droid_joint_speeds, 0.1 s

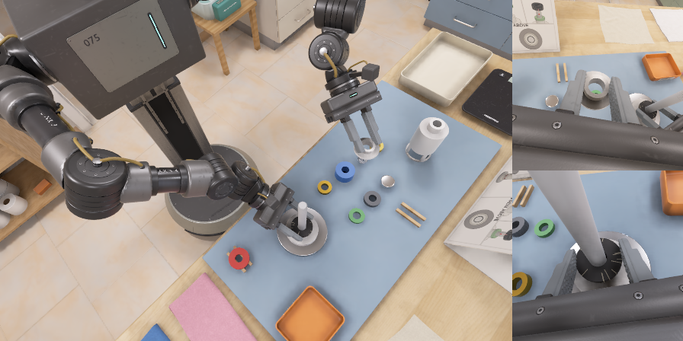R joints 89 -6 -125 80 -22 -44 -40, 659 108 70, 76 36 -55, 43 -90 0, 54. L joints 93 56 -88 118 -52 -38 -53, 642 296 260, 83 -14 -55, -17 -98 0, 30. Torso joints 799. Base. Camera 831 -43 840, -44 17 -88, 57 81 -12

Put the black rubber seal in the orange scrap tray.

[0.04, 0.02, 0.05, 0.05, -0.07, 0.00, 0.03, 0.54, 0.00, 0.00, 0.00, 0.00, 0.00, 0.00, -0.01, 0.76, 0.000, 0.000, 0.000, 0.00]
